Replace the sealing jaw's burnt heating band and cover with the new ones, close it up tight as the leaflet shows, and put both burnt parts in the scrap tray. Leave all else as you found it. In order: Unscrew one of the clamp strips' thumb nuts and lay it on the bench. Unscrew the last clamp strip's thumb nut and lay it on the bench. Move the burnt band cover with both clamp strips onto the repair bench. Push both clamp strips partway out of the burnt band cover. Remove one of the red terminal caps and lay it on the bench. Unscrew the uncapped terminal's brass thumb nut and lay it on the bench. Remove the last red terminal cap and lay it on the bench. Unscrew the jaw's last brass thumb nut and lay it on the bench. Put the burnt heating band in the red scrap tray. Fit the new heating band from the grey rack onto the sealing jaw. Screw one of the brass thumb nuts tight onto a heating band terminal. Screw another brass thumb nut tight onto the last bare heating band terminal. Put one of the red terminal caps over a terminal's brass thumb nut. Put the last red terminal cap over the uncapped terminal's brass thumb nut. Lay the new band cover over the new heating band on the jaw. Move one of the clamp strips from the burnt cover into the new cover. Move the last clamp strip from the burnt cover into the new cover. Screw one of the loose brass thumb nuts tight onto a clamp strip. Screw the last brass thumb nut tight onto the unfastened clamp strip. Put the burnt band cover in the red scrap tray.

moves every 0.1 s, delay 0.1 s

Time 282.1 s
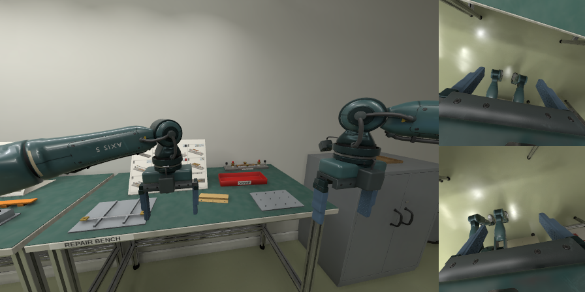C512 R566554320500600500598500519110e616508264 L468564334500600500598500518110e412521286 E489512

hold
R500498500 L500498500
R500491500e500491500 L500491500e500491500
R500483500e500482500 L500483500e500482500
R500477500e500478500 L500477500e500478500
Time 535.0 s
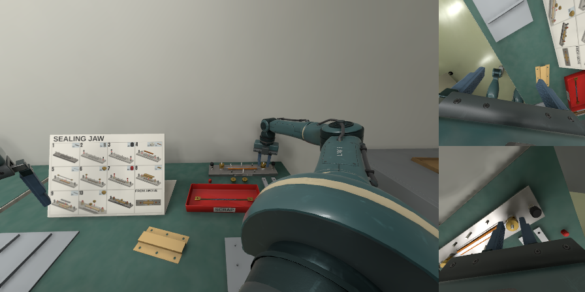C527 R555609407500600500597500475032e578540337 L405557289500600500563500578110e394515215 E449528

R500500500499443500500
R500500500499443500500
R500500500500443500500
R500500500500443500500
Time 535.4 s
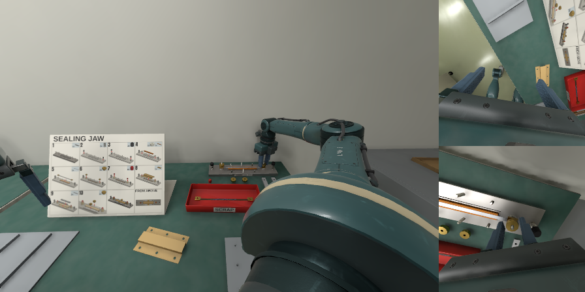C527 R555609407500600500581500559032e578539337 L405557289500600500563500578110e394515215 E449528

R500500500499443500500
R500500500499443500500
R500500500500443500500
R500500500500443501500
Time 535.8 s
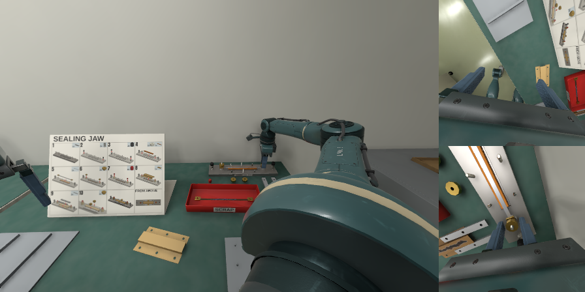C527 R555609407500600500506500600032e578539337 L405557289500600500563500578110e394515215 E449528

R500500500499443501500
R500501500499451500487
R500500500500491500500
R500500500501535500500
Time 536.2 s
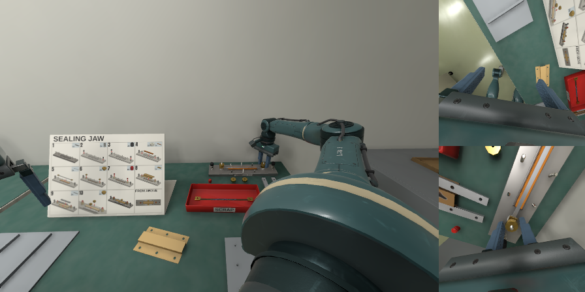C527 R555609407500600500438500579028e578540337 L405557289500600500563500578110e394515215 E449528

R500500500501554499500
R500500500500557499500
R500500500500557500495
R500500500501557500500
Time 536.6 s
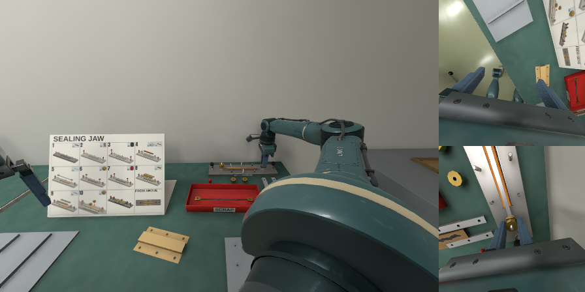C527 R555609407500600500513500599024e578539337 L405557289500600500563500578110e394515215 E449528

R500500500501557499500
R500500500501558499500
R500500500501558500500
R500500500501557500500
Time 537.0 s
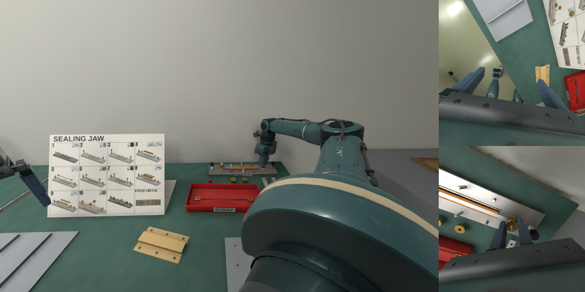C527 R555609407500600500585500552024e578539337 L405557289500600500563500578110e394515215 E449528

R500500500500556499500
R500500500500557499500
R500500500501557499500e502503500
R499500499501557499500
